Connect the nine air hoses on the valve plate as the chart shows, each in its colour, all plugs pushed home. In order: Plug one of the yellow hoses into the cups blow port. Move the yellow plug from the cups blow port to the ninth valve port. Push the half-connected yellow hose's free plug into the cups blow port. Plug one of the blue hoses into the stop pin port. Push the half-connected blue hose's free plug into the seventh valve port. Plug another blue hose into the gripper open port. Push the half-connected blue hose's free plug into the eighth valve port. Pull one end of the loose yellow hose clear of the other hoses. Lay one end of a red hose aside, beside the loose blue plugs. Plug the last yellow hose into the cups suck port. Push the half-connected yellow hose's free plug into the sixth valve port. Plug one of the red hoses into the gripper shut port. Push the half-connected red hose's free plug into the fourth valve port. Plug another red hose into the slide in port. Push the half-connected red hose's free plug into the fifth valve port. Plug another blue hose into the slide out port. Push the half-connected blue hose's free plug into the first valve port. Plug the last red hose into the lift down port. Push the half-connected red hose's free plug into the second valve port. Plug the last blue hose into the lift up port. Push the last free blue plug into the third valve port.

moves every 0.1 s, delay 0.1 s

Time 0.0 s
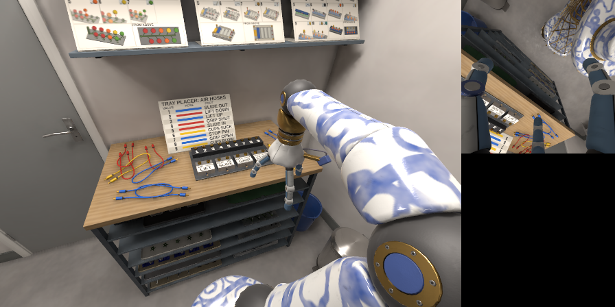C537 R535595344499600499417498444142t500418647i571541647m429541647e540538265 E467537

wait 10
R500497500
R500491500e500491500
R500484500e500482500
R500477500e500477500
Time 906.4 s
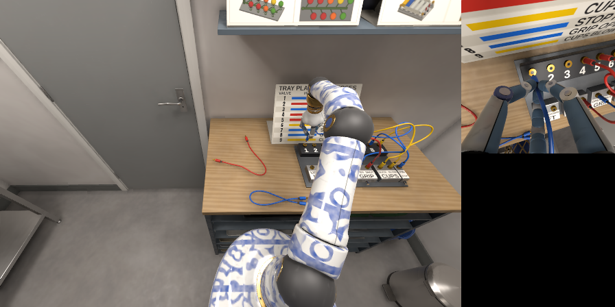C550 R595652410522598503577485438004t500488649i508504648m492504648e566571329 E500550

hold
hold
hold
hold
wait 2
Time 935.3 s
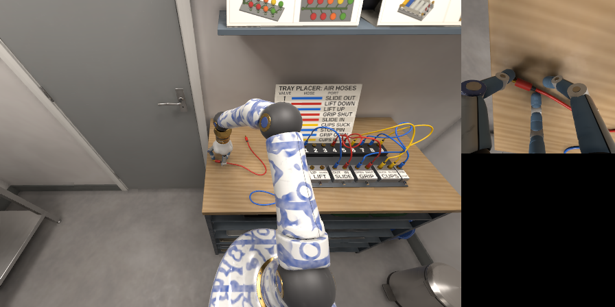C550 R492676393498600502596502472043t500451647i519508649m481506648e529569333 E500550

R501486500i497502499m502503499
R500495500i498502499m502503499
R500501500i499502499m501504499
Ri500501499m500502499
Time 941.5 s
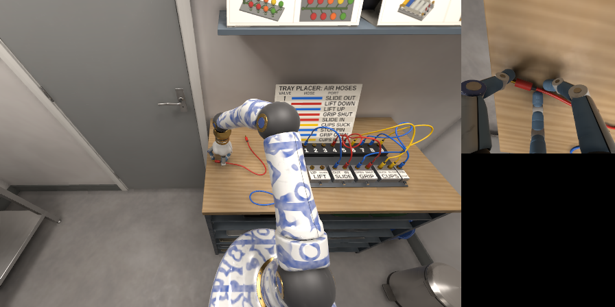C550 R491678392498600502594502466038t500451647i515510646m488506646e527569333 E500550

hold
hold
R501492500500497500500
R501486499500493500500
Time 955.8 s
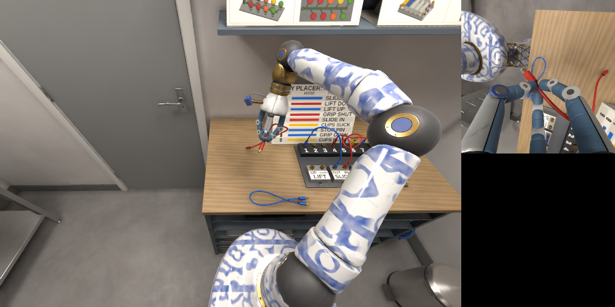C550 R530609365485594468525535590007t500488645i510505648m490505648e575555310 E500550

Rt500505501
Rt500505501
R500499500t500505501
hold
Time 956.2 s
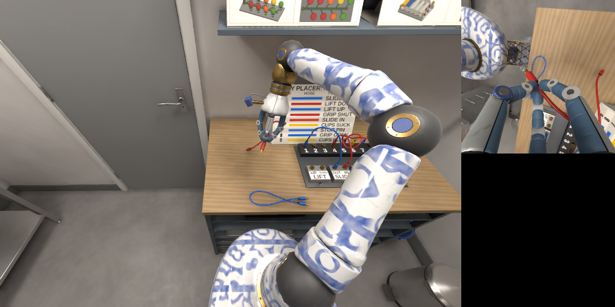C550 R529611365483593468530535589005t500491647i510505648m490506648e575555311 E500550

Rt500502500
R505495498501493499500t500499498
R513488495502484498500t500496499
R518488494502478497500t500496498
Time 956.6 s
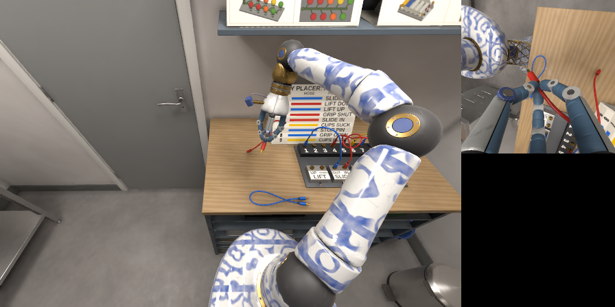C550 R530609365486594468524534591005t500492647i510506648m490506648e575555310 E500550

R521492495501477497500t500496498
R523496498501476498500
R524499499501476498500t500498501e496494494
R497500500500503500500t500501502e499500500
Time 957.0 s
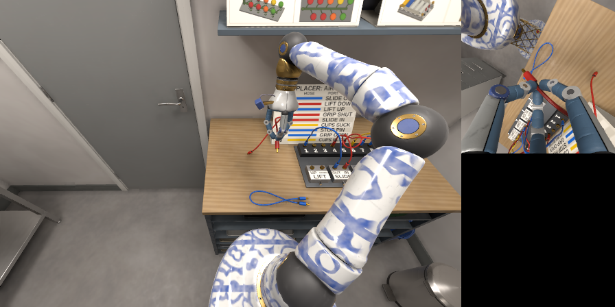C550 R539606363499595468493532595007t500488645i510505648m490505648e575553308 E500550

Rt500505501
Rt500505501
Rt500505501
Rt500505500
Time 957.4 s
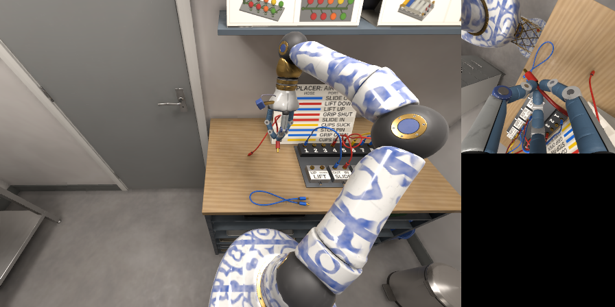C550 R537606363497595468500532595006t500490647i510505648m490506648e575554309 E500550

R501499500500499500500t500504499
R511499499500491499500t500502497e497495496
R522500499500482498500t500497499e494490492
R528503500500478498500t500496499e493489491
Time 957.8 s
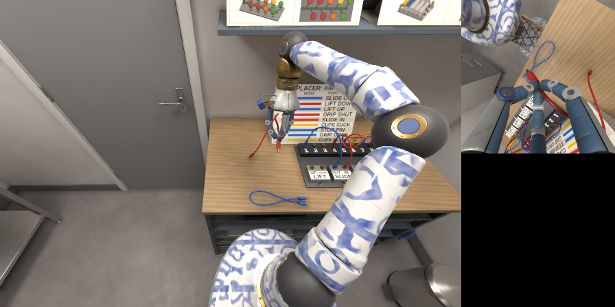C550 R541606362501595468491532594005t500492647i510506648m490506648e574552308 E500550

R530507503500477498500t500496498e495491493
R531509504499476498500e500497496
R531510505499476499500t500498499e502499497
R500500500500500500500t500500502e500500500
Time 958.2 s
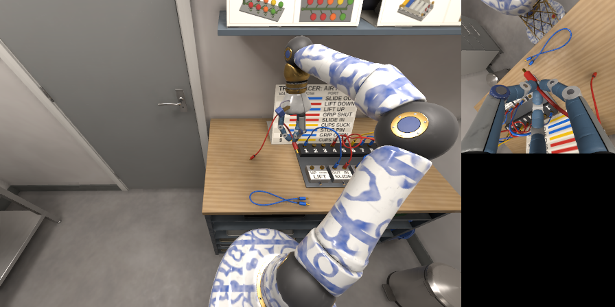C550 R553609363513594469461533586007t500488645i510505648m490505648e574551306 E500550

Rt500505501
Rt500505501
Rt500505501
Rt500505501
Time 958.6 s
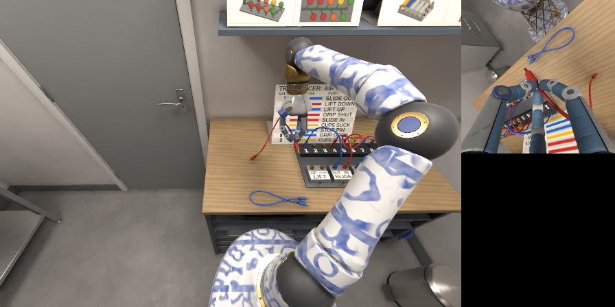C550 R552609363512594469465533588006t500490647i510505648m490505648e573550306 E500550

Rt500504500
R505500501500496500500t500502499
R514504503500489499500t500496499
R522508505499482499500e501499498
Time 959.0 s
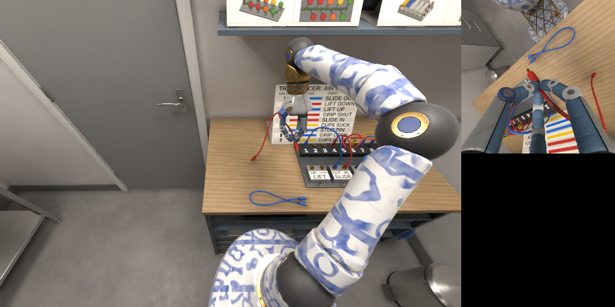C550 R553609363513594470461533586005t500492648i510506648m490506648e574551306 E500550

R527510506498478499500t500496498e501500498
R532513507498477498500t500496498e507504499
R536518508498477498500t500498498
R499499500500501500500t500501499
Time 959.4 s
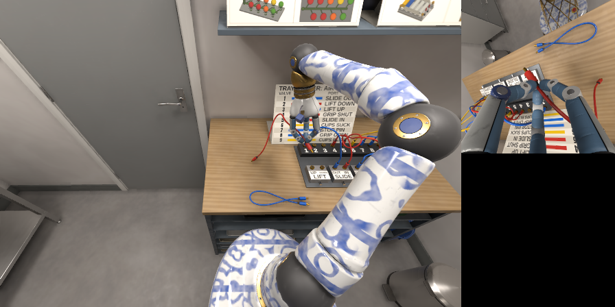C550 R566614365524593473437536569007t500487646i510505648m490505648e577552305 E500550

Rt500503501
Rt500505501
Rt500505501
Rt500505501
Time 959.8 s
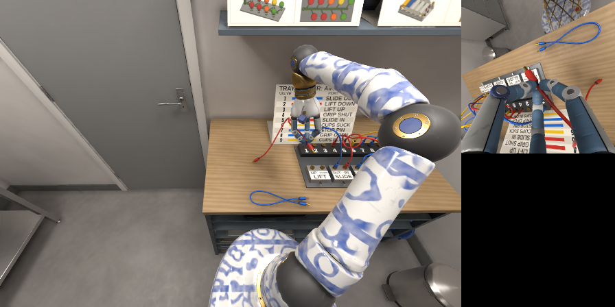C550 R563613365522593472441536572006t500489647i510505648m490505648e575551306 E500550

Rt500505501
R510506501499493500500t500504500
R525517504498484499500t500502498
R535526506499480499500t500496499e519511498
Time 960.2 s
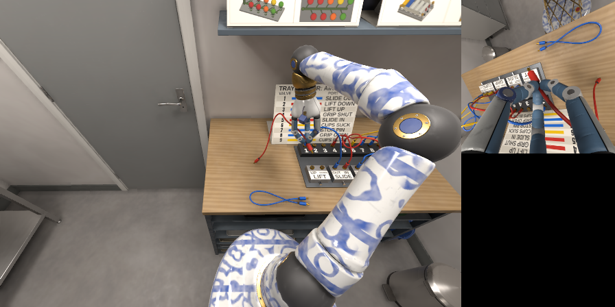C550 R567615365524593473436537568004t500493648i510506648m490506648e577552305 E500550

R536530507500480500500t500496499
R535531507500483501500t500496498
R535530507501485501500t500496498
R534531507501485501500t500499499
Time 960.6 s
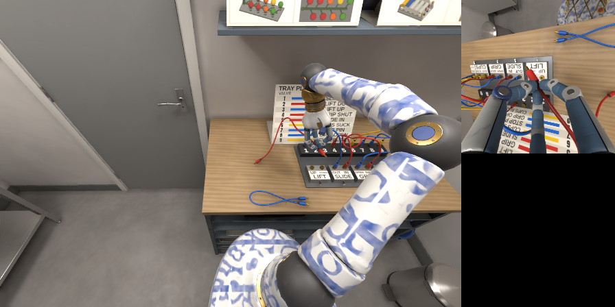C550 R582627368530593479420537548007t500488646i510505648m490505648e585558304 E500550

R533533507501486500500t500501501e520516496
R528529507501488500500t500503501
R521522506501490500500t500504501
R512512503t500505501
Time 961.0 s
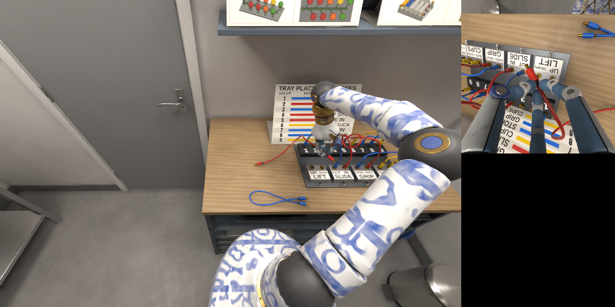C550 R595640371533593485412536532007t500488647i510505648m490505648e592564303 E500550

R504505501501498500500t500505501
Rt500505500
Rt500504498
Rt500499498
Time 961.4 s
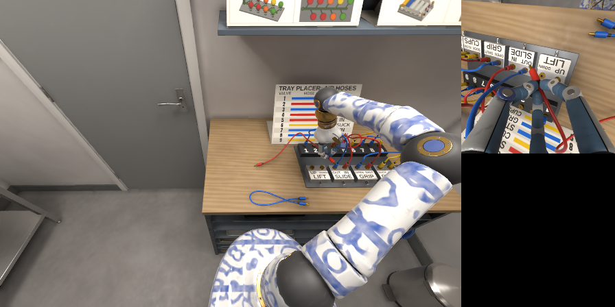C550 R597642371533593487411536530005t500492648i510506648m490505648e593564303 E500550

Rt500496499
Rt500496499
Rt500496498
hold
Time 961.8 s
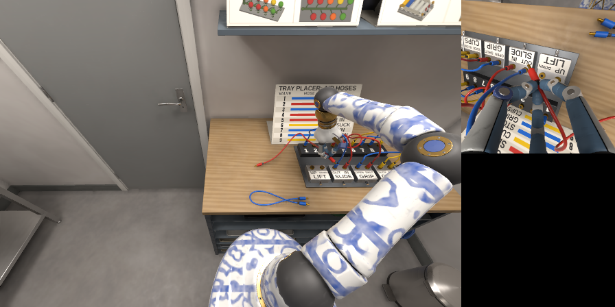C550 R597642371533593487411536530007t500489647i510505648m490505648e592564303 E500550

Rt500500499i499500499m501500499
Rt500503500i494497496m506497496
Rt500505501
Rt500505501
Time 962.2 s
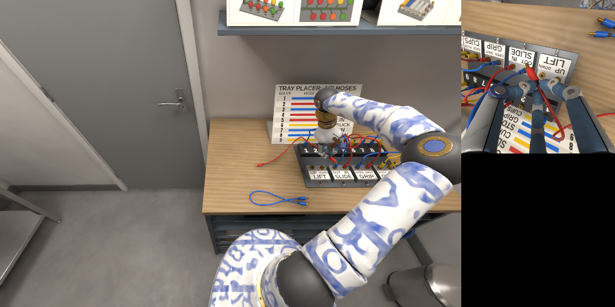C550 R597642371533593487411536530006t500488646i510505647m490504647e592564303 E500550

Rt500505500i494498497
Rt500505500
Rt500504500
Rt500502499
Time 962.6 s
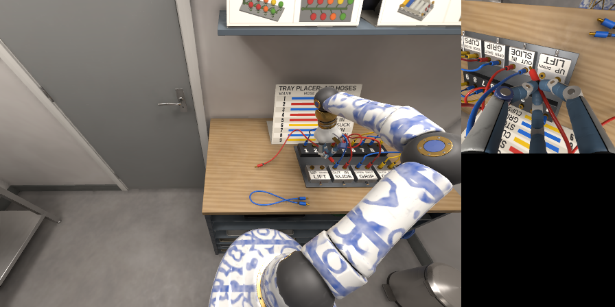C550 R597642371533593487411536530003t500492647i510505647m491504646e592564303 E500550

Rt500499499
Rt500496499
Rt500497498
Rt500497498
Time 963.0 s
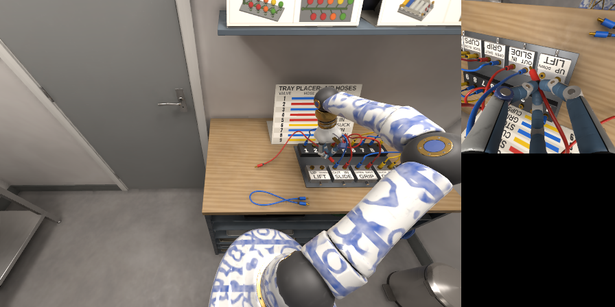C550 R597642371533593487411536530005t500490647i510504647m491503646e592564303 E500550

hold
Rt500499500
Rt500502501
hold
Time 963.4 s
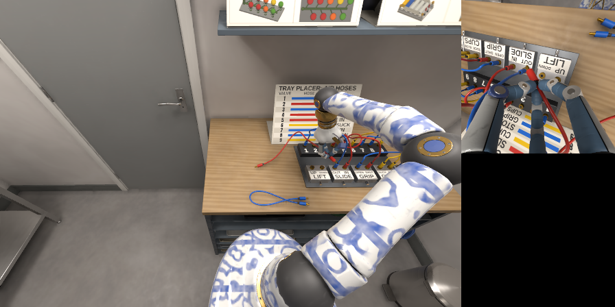C550 R597642371533593487411536530006t500488645i510504647m491503646e592564303 E500550

Rt500502501
Rt500503501
Rt500504501
Rt500505501
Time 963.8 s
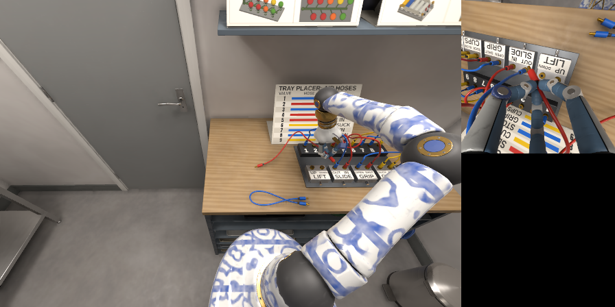C550 R597642371533593487411536530004t500490647i510504647m491503646e592564303 E500550

Rt500504500
Rt500502499
Rt500497499
Rt500496499
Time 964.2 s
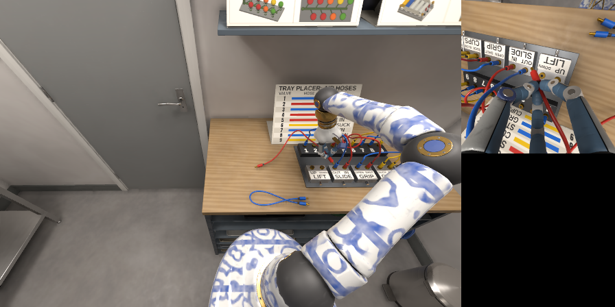C550 R597642371533593487411536530003t500492648i510505647m491504646e592564303 E500550

R502502500503500503500t500496499
R506504501508501511500t500496498
R510505502512502517500t500498498
R510505503514503520500t500501499e528514469
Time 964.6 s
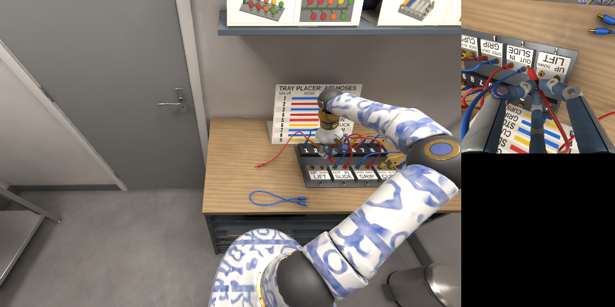C550 R598643372524597494409524533006t500487646i510504647m491503646e598565297 E500550

R497499499497499496500t500503501
R494496498
Rt500505501
Rt500505501
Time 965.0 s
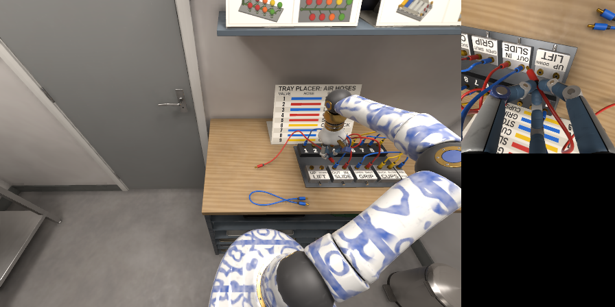C550 R598643371524597494409525532005t500489647i510504647m491503646e597565298 E500550

Rt500505500
R499500501501501502500
R503503501507502510500t500502498
R510506501513503520500t500499498
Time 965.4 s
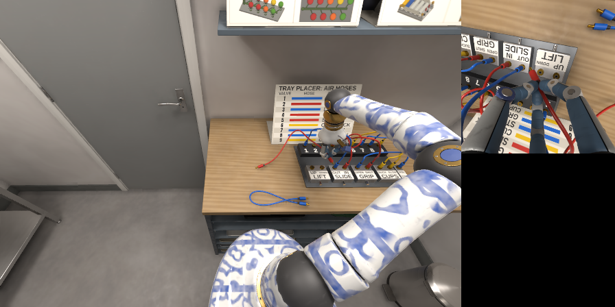C550 R598643372522598496408522534003t500492648i510505647m491504646e599565295 E500550

R512508501515503523500t500496499
R509507501515503522500t500496498
R508507502515503521500e528531468
R510507502514503521500t500500499
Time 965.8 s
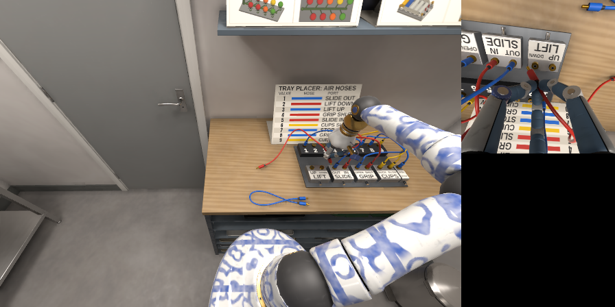C550 R601646373492598516409486538006t500488646i510504647m491503646e610575282 E500550

R500500500500500500500t500503500
Rt500505501
Rt500505501
Rt500505501
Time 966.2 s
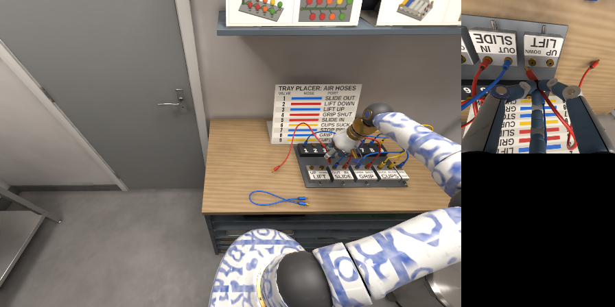C550 R602646373489598519409482538005t500489647i510504647m491503646e611574282 E500550

Rt500505500
Rt500504499
R502501501503500504500t500502498
R507504502507501511500t500499498
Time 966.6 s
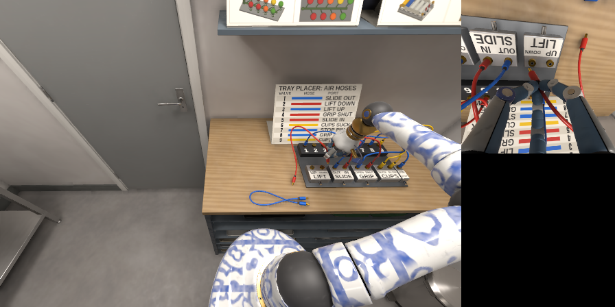C550 R601646373488597519409481538003t500492648i510505647m491504646e610575281 E500550

R508505502509502515500t500496498
R507505501508501513500
R504503501506501509500t500497498
Rt500499499
